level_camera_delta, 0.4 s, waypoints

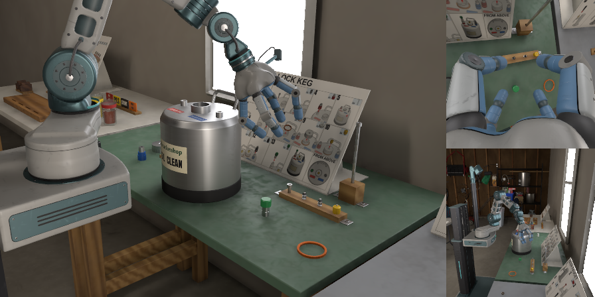R 136 337 1120, 52 85 -4, -17 6 -98, 75, tips 0 -44 158, 49 0 158, 0 49 158, -49 0 158. Base. Camera 554, 0 34 94, 100 -1 0

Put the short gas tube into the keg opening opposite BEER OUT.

R530560520507488534463t500520500i480500500m500480500r520500500
